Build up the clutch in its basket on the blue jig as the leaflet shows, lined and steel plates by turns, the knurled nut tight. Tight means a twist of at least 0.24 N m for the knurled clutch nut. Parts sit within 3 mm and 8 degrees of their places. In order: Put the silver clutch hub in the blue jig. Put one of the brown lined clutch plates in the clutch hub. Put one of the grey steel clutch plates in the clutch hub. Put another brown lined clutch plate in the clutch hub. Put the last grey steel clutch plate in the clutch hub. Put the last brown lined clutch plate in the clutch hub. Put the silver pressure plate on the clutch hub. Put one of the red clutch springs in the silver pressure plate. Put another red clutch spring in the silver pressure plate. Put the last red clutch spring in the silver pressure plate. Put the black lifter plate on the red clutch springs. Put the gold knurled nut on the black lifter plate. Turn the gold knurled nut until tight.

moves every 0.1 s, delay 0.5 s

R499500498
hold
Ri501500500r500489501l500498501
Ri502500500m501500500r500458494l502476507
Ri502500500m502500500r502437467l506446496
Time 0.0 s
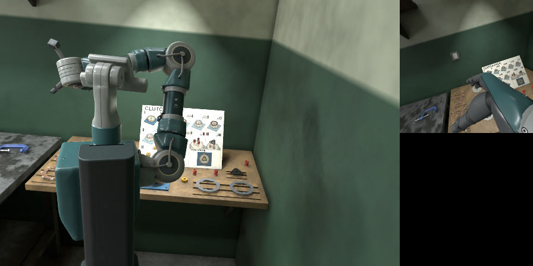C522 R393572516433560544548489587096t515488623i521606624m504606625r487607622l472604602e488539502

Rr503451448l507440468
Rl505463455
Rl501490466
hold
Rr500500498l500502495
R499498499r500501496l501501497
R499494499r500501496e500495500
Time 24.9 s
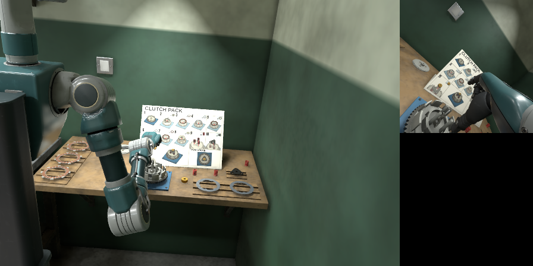C522 R460645554515580559493442581065t515490624i515597626m506544574r490540566l478539559e467634426

R434509498494467488500t500505493i501490497
R436510499491467488500t501510485i501494499
R439511500488468488500t500511484i500496500e515473579
R441512500486469488500t500510489i500499500
R442513500484470489500t501509495
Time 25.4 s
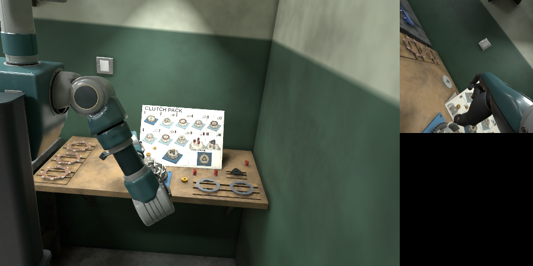C522 R430648554503579561445450567041t515504624i516576608m506544574r490540566l478539559e484627439

R444513500482471490500t500503499i500498499
R445513501480472490500t500504499i501492497m500500498r500500499l501500499
R445514501480472489500t500501500i500499500m501500500r500500501l501500500
R446519502480473490500i500501500m500500501r500500501
R452525503482476491500t501502500i500504501
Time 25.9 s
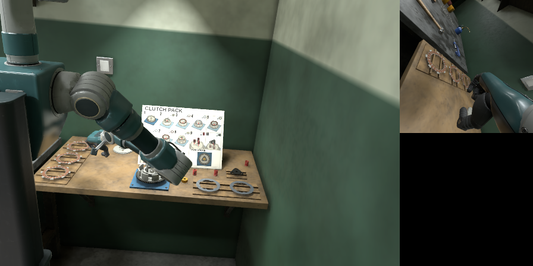C522 R398655554492591541408477533022t516520607i517570608m506544574r490540566l478539559e488615478

R468528504489484495500i500502501
R486527504496493498500
R498517502499498499500
hold
R499500500
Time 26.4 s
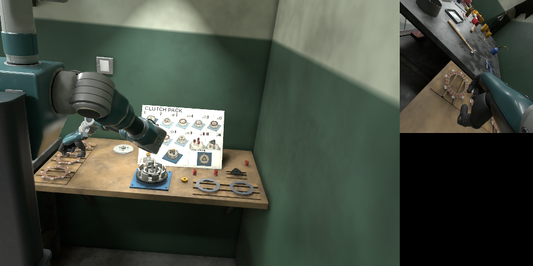C522 R369667555499600502401499486017t517524607i518568607m506543574r490540566l479539559e459609508

hold
hold
hold
hold
R500508497500501500500
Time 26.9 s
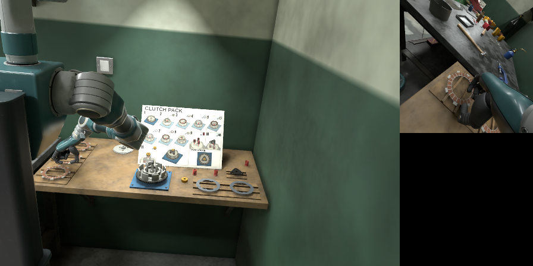C522 R368673556500600500402500483016t517525606i517569608m506543574r490540566l479539559e450610510

R500517496501502500500
R500520495501502500500
R500518497
R500515498500501500500
R499513498
R499507498
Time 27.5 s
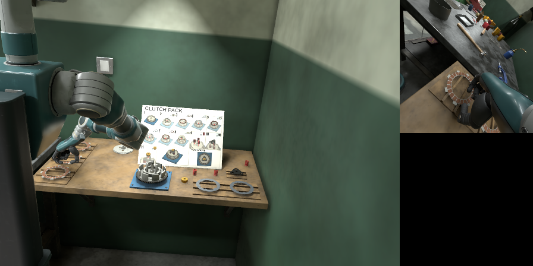C522 R368675556500600500401500484016t517525606i517569608m506543574r490540566l479539559e449611508

hold
hold
hold
hold
Rt500505500i500495500
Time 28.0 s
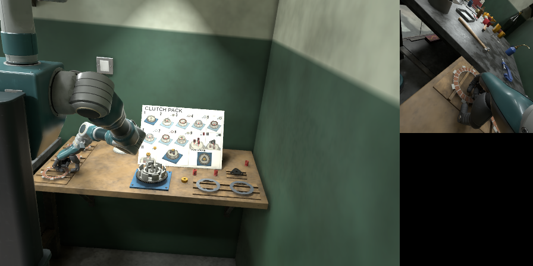C522 R368684555500600500401500486016t517525606i517569608m506543574r490540566l479539559e447614506

hold
Ri500495500
Ri500494500
Rt500501500i501494500
Rt500502500i501494500
Rt500500499i500498498
Rt501504497i501495496m500500497r500500498l500501498
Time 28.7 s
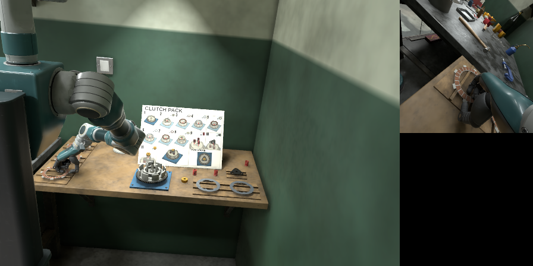C522 R368684555500600500401500486010t517529606i517565608m506543574r490540566l479539559e447614506

Rt501508496i501492495r500500497l500500497
R499500499t501506497i501494497m500500497r500500497
Rt500501499i501497499m500500497r500500497l500500498
Rm500500497r500500497l500501498
Rr500501498
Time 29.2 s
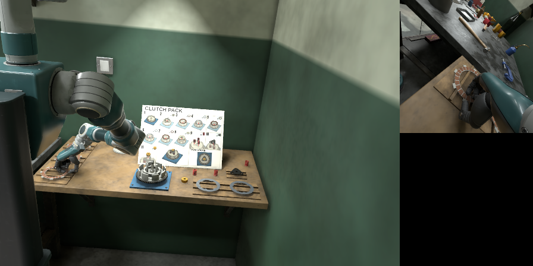C522 R368684555500600500401500486008t517529606i518560608m506543574r490540566l479539559e447614506

hold
hold
hold
hold
R499501499
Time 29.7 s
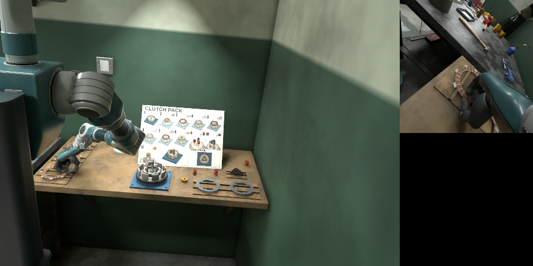C522 R368684555500600500401500486006t518531606i519561608m506543568r490541561l479540555e447614506

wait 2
R499496499
R500491499
R500484500
R499480499
R498476499
R499475499t500504498i501494497r500501499
R499477499t500505498i501493497m500501499l500500499
R499483499
R499491499t500506497i501491496m500501498r500501498l500501498
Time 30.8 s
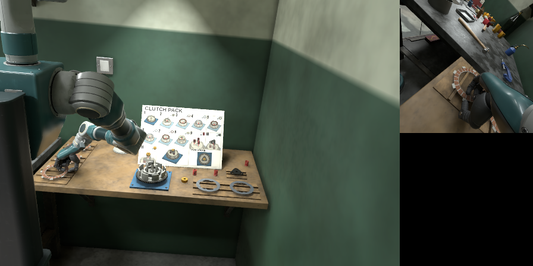C522 R368680555500600500401500486007t518531606i519561608m506543568r490541561l479540555e450612507

hold
Rt500507496i501490495m500500497r499501498
hold
R500498498t500508496i502489495m500500498r500500498l500501499
R502490495500501501500
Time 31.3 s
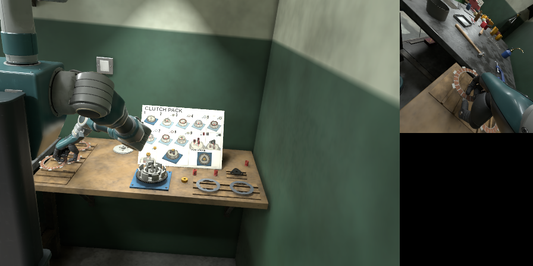C522 R368669555500600500401500486006t518531606i519561608m506544567r490542560l478540554e453610509

R507482492500504502500
R522480491501511506500
R537482493503518510500
R548484494504523512500e564503463
R551485495504525513500
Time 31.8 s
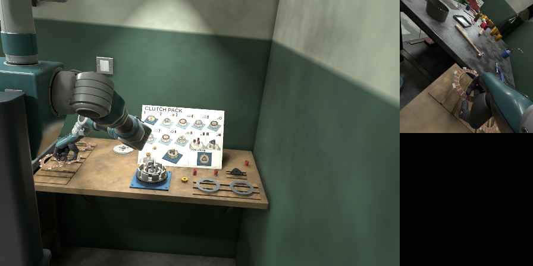C522 R368668555500600500401500486006t518531607i518561609m506545564r490542557l478542552e454610509

R552486495503526514500
R551487495503526514500
R551488495504527512500m500500499r500501499l500500499
R551490495503527510500
R551492494502527508500
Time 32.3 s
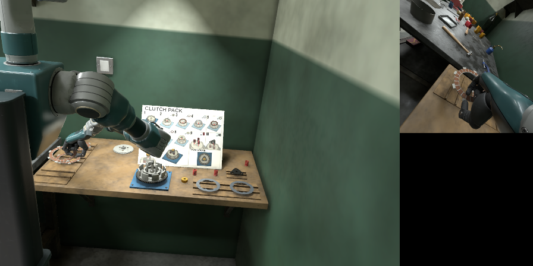C522 R385659551486599507402485513006t518531607i518561609m506545564r490542556l478542552e481611494

R551494495502527506500
R550497495501527504500
R550499495500527503500e499513445
R550501496499528501500e489519447
R551504496497529499500
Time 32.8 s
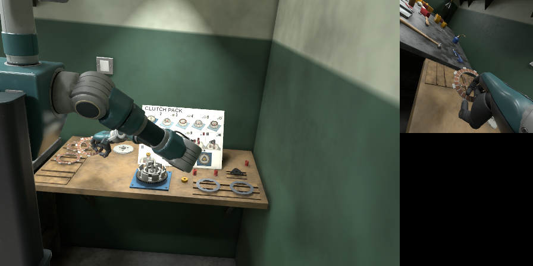C522 R412652549472593523424464554006t518531607i518561609m506545563r490543556l478542551e502607466

R551505497497529497500
R550506497497528497500
R545511496497525498500
R538516496497521498500
R523520497498514498500
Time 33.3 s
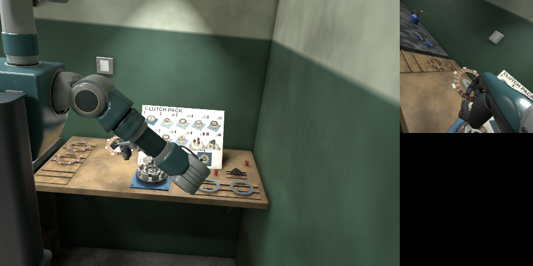C522 R441651547483592535465461585006t518531607i518560609m506545563r490543556l478542551e501612440

R509521499
R501514500
hold
hold
hold
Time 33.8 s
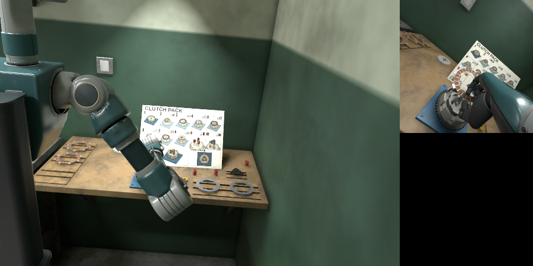C522 R462655546498594535498465594006t518531607i518560609m506545563r490543556l478542551e489622428

hold
R499500499
R499505500500498503500
R500514501499493509500
R501519501499492511500
R502518500499495507500
R500517499500498503500
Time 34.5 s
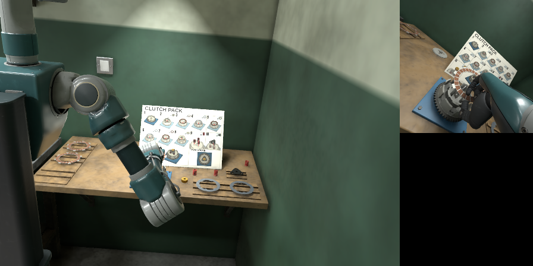C522 R464660546500594534500466594006t518531607i518560609m506545563r490543556l478542551e487623427

R499515499
R498512499
hold
R499501499
hold
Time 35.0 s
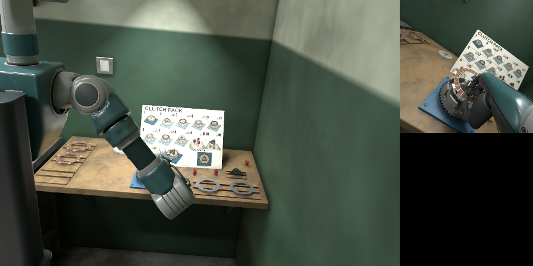C522 R464668546486594532496467594006t518531607i518560609m506545563r490543556l478542551e494618430

hold
Rt499506496i502492495
Rt498504497i501494496
Rt499503497i501495497l501500500
Rt499502498i501496498m500500501r499500501l501499501
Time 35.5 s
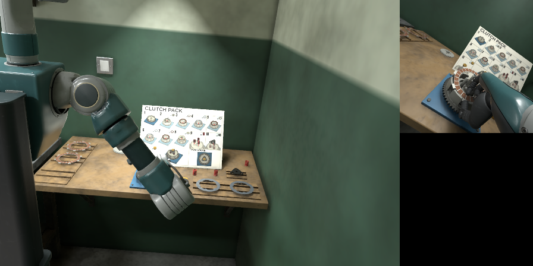C522 R463672546485593533496466594006t518531607i518560609m506545563r490543556l478542551e493619430

Rt500501498m500500502r500499502l501499502
Rt500500499i501497499
Ri500499500m500500499r500500499l500501500
Rt500500501i499501500l500501499
Rt500499501i499502500
Rt500498500i499502499l500500499
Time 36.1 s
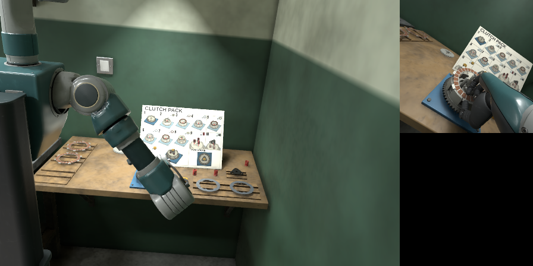C522 R463672546485593533496466594006t517531607i518561609m506545563r490543556l478541551e493619430

Rt500497500i500503500
Rt500497500i500502500
Ri500502500m500500501
Rt500501500m500499503r500499502l501499502
Rm500500506r500499504l500499502
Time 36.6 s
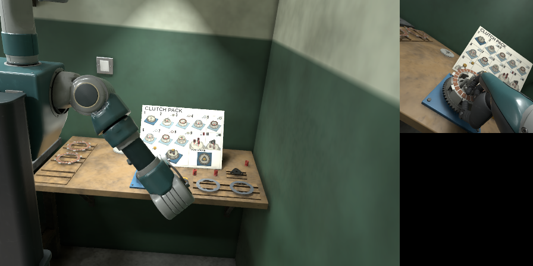C522 R463672546485593533496466594008t517530607i518562609m506545563r490543556l478542551e493619430

R499498499i500500499m500500506r500497505l501498505
R499490499m500500506r500499506l500499503
R500478499m500499505
R500462500r500501503l500500502
R499450501502500499500m500500502r500500502
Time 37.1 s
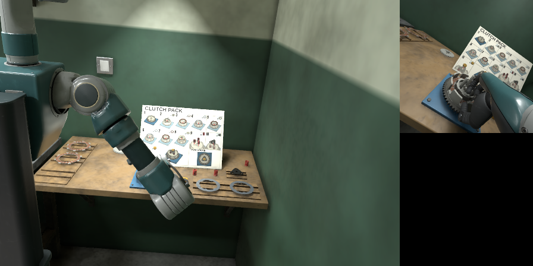C522 R463672546485593533496466594012t517528607i518565609m506544565r490542557l478541552e493619430

R497451509511501495500r500500502
R495461515520503492500l500500502
R495474516522503491500
R496484512518503492500
R498493507l501500501
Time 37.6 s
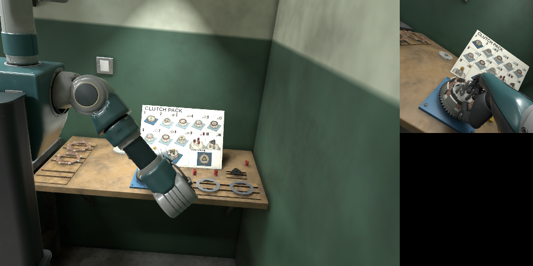C522 R464658547486593534496465594010t517529607i518565608m506543573r490541564l478540557e497615430

R499498502504501499500
Rl501499501
hold
R501500499t500497500i500502500
R512501499500503500500
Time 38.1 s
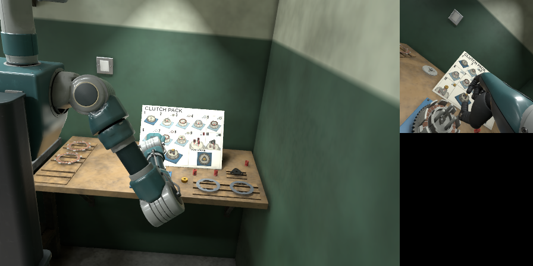C522 R463644554499581559494441581010t517529607i518565608m506543574r490541566l478540559e484625426

R526503497500507501500
R541504495500512501500
R552505494499516501500
R558506494499517502500
R560507494498518502500
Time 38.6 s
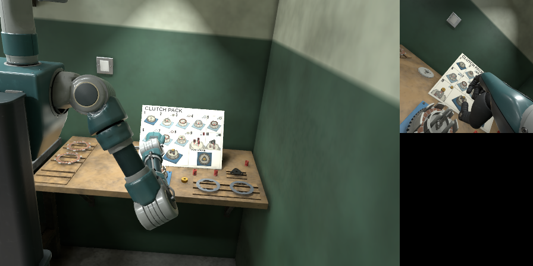C522 R464644554500580560494440580012t517528607i518566608m506543574r490541566l479539560e483625426

R561508494495518503500
R560509494493518505500
R561510495490518506500
R561511496487518508500e523490521
R561512497484517510500
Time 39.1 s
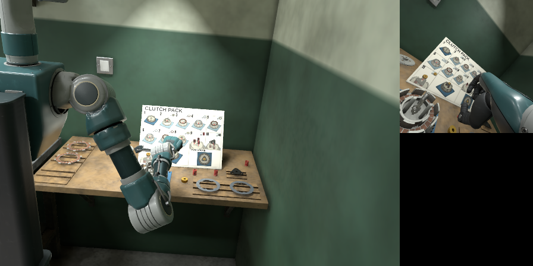C522 R489647551511581558515441579014t517526607i518567608m506543574r490541566l479539560e479627422

R560514497482517512500
R560515497480517513500
R559517496479517513500
R555522497480515512500
R546528497483513511500
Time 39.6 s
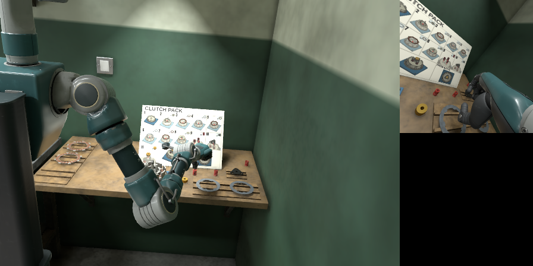C522 R522653548517591538546458578014t517526607i518567608m506543574r490541566l479539560e488623431

R528529497489508507500
R510526497
R500516497
R498505498500500499500
hold
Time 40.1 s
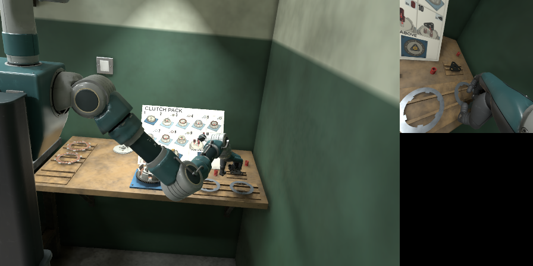C522 R552665545499600502573499568014t517526607i518567608m506543574r490541566l479539560e500613454

hold
R499500499
hold
R499503499
R499511499500501500500
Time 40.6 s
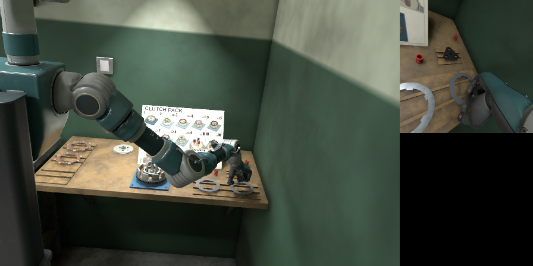C522 R557673544494600495576507564014t517526607i518567608m506543574r490541566l479539560e499613459

R499517499500502500500
R499517499501502499500
R499515499
R499513499
R499509499
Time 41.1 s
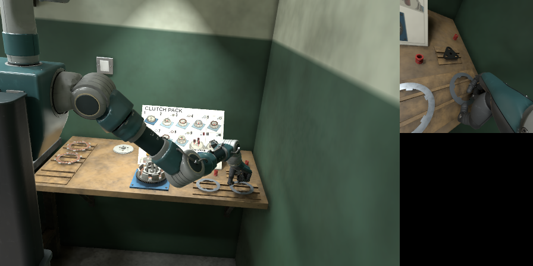C522 R557676544494600495577507564014t517526607i518567608m506543574r490541566l479539560e499613460

hold
Ri499501501
hold
Ri499502502
Rt500505500i500497502
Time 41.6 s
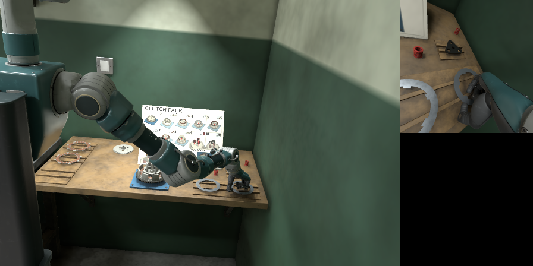C522 R558683545495600496578506562014t517526607i518567607m506543574r490541566l479539560e497615463

hold
Ri500496501
Rt500498500i500496501
Rt500497499i500496501
Ri500496501
Ri500496501
Ri500496501
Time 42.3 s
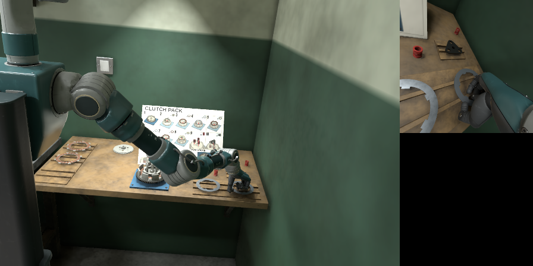C522 R558683545495600497578506563009t517530607i518565607m506543574r490541566l479539560e496615463

Ri500496501
Ri500496501
Ri500496501
Ri500495500
hold
Rt500501500i500499500
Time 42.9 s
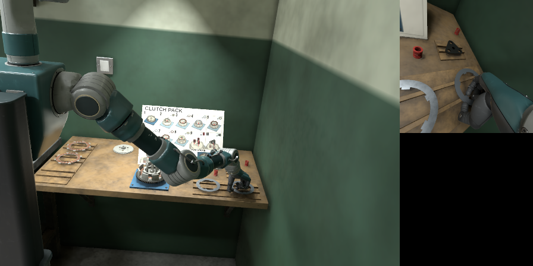C522 R558683545495600497578506563008t517528606i518558608m506543574r490541566l479539560e496615463

Rt501507498i501495497m500500499r500500498l500501498
Rt501513496i502491494m500500497r500500497l500500497
Rt502514495i503488493r500500497
Rt501507498i501494497m500500497r500500497l501500497
Rt501508497i501492497m500500497r500500497
Rt501509496i502490496m500500497r500500497l501501498
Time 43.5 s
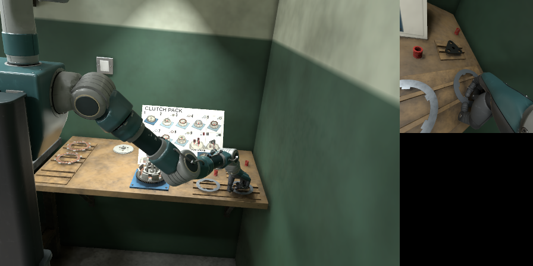C522 R558684545495600496578506563001t518532605i519553606m506543573r490541565l479539559e496615463

Rt499499503i499502504m500500505r500500505l500500504
Rt500503503
hold
Rt500496502i498512502
Rt500489501i497519501
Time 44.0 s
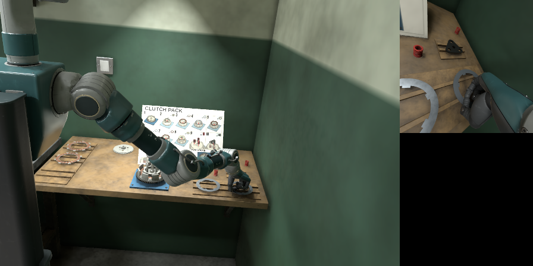C522 R558684545495600496578506562000t518538604i520549605m506543568r490540561l479540555e496615463

Rt500484502i497521500
Rt500484502i498516500
Rt501488501i499510501
Ri500501501
Rt500500501i501495501
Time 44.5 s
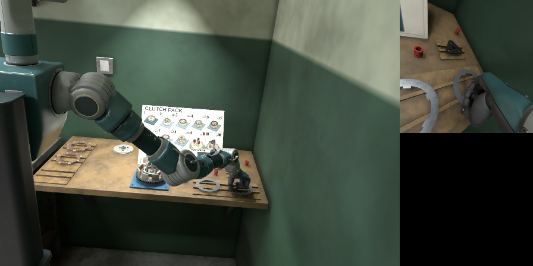C522 R558683545495600497578506563005t517533605i518563607m506543574r490540566l479539559e496615463

Rt499506499i500493500
Ri500495500
hold
Rt500502500i500496500
hold
